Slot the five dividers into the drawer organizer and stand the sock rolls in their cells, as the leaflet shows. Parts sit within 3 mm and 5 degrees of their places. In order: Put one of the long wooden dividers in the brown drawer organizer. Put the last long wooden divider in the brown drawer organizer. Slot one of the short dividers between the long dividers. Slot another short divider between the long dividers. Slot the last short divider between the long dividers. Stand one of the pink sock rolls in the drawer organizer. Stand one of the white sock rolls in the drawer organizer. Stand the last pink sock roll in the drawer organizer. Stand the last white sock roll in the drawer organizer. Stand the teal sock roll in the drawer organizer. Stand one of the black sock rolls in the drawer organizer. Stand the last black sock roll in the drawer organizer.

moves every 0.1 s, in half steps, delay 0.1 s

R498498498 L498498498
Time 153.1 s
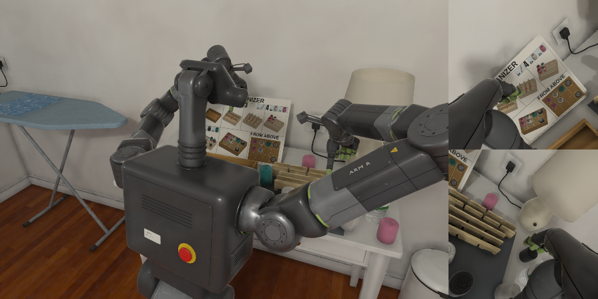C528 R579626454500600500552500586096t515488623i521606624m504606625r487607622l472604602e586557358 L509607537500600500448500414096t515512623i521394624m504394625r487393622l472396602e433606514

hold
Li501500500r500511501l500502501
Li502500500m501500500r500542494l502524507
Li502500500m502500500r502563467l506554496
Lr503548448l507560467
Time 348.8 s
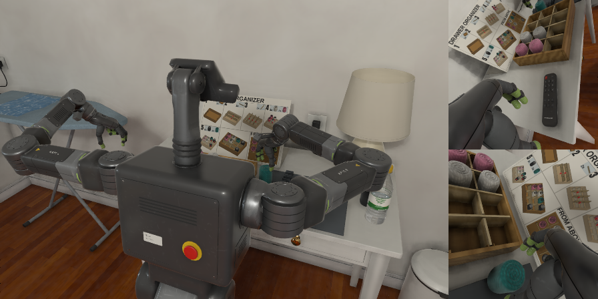C528 R534660513500600500461500592074t515502625i523591625m506591626r490540566l479539559e595617430 L380642530500600500405500469061t515491625i524415626m506415626r490460566l479461560e347609451

R502520498
R500518498e500504500
R500518498
R500510498
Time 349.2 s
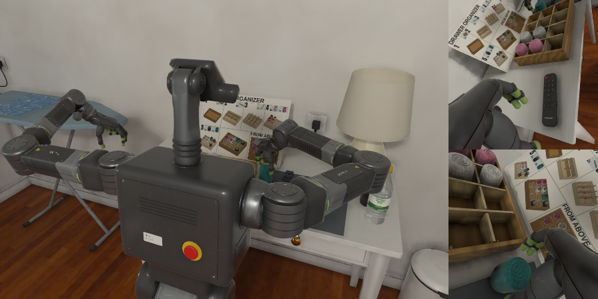C528 R534665513500600500461500592074t515502625i523591625m506591626r490540566l479539559e594619430 L380642530500600500405500469061t515491625i524415626m506415626r490460566l479461560e347609451

hold
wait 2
Rt500505500i500494500m500495500
Rt500511500i500489500m500489500
Rt500511500i500488500m500488500
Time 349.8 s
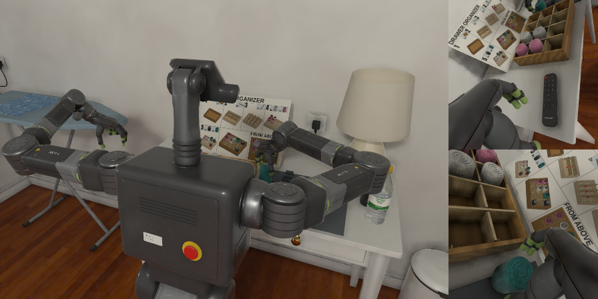C528 R534666513500600500461500592071t515503625i523590625m506590626r490540566l479539559e594619430 L380642530500600500405500469061t515491625i524415626m506415626r490460566l479461560e347609451

Rt500511500i500488500m500488500
Rt500509500i500495500m500494500
Rt500498500i500499500m500495500
Rt500502500i500498500m500498499r500500499
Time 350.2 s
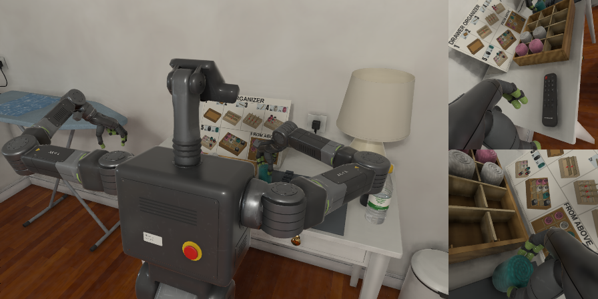C528 R534666513500600500461500592047t515515625i523577626m506577626r490540566l479539559e594619430 L380642530500600500405500469061t515491625i524415626m506415626r490460566l479461560e347609451

Rt500507499i500496500m500497499r500500497l500500498
Rt501513498i500495499m500497498
Rt501511498m500496499r500500497l501500497
Rt501512499i499492499m500493499r500500497
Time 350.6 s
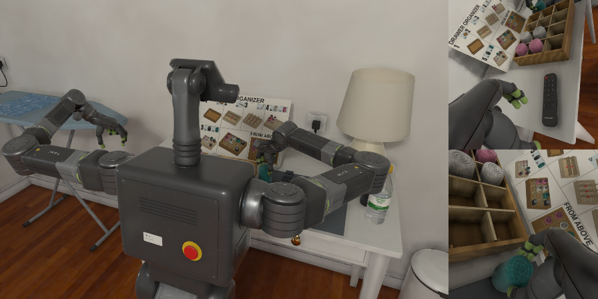C528 R534666513500600500461500592046t515515624i524576626m506576625r490540564l479539558e594619430 L380642530500600500405500469061t515491625i524415626m506415626r490460566l479461560e347609451

Rt500511499r500500497l501501498
Rr500500497l500500498
Rt501513498l500500498
Ri500494499r500501497l500500498
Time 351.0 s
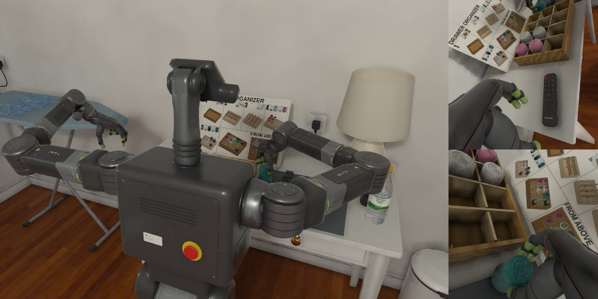C528 R534666513500600500461500592045t515515625i523575626m506575626r490540560l479540554e594619430 L380642530500600500405500469061t515491625i524415626m506415626r490460566l479461560e347609451

hold
Rr500501498l500501498
hold
hold
R502482498i499493499r500501499l500501499
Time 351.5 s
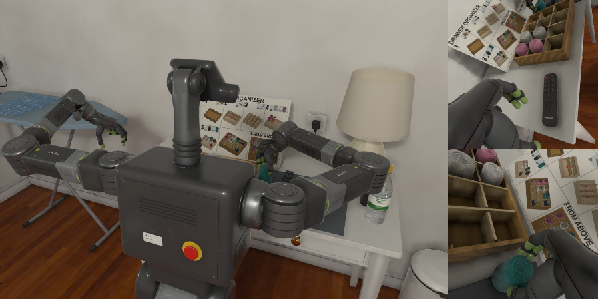C528 R534666513500600500461500592045t515515624i524575626m506575626r490541557l479541552e594619430 L380642530500600500405500469061t515491625i524415626m506415626r490460566l479461560e347609451

R504466498
R502446498
R498434498r499502499
R484430504
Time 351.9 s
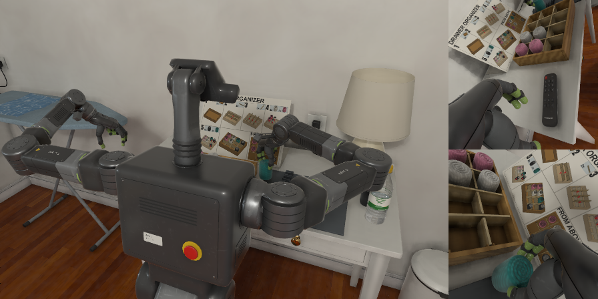C528 R534658513500600500462500592045t515515624i524575626m506575626r490542556l478542551e595616430 L380642530500600500405500469061t515491625i524415626m506415626r490460566l479461560e347609451

R473438509e483464526
R462462516
R454482521
R446492526
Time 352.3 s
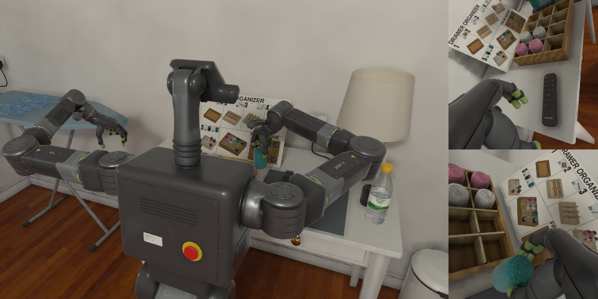C528 R528648516500600499461500592045t515515624i524575626m506575626r490543556l478542551e591610435 L380642530500600500405500469061t515491625i524415626m506415626r490460566l479461560e347609451

R439492531
R433494533
R431496534
R433498531e442490542
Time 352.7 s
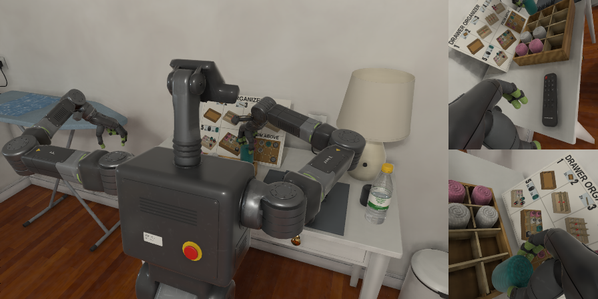C528 R514647523500600499461501592045t515515624i524575626m506575626r490543556l478542551e582609445 L380642530500600500405500469061t515491625i524415626m506415626r490460566l479461560e347609451

R439498529
R444504526
R450514524
R464512518
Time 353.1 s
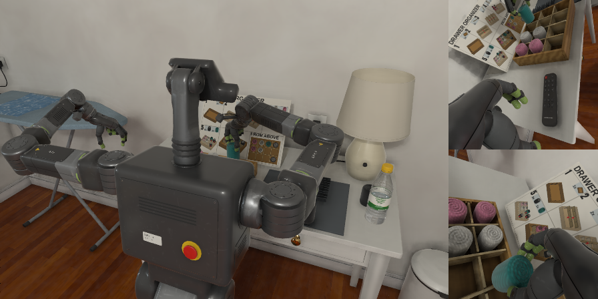C528 R501648530500600499461501592045t515515624i524575626m506575626r490543556l478542551e570608453 L380642530500600500405500469061t515491625i524415626m506415626r490460566l479461560e346609451

R477508511
R490502503
hold
hold
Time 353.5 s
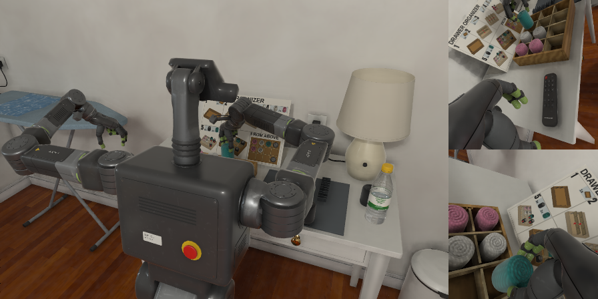C528 R497650532500600499461501592045t515515624i524575626m506575626r490543556l478542551e565609456 L380642530500600500405500469061t515491625i524415626m506415626r490460566l479461560e346609451

R502504500
R502510500
R500518500
R500522498
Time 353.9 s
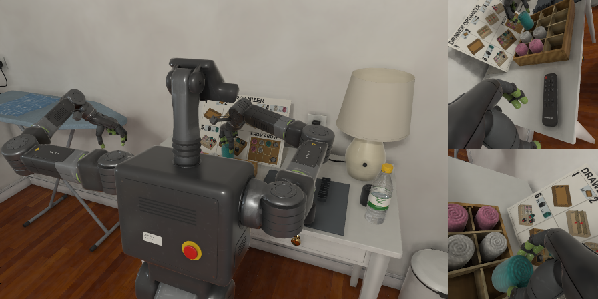C528 R497652532500600500461500592045t515515624i524575626m506575626r490543556l478542551e565610456 L380642530500600500405500469061t515491625i524415626m506415626r490460566l479461560e346609451

R502524498
R502524498t502512499i499493499
R502524498
R500524496e498508500
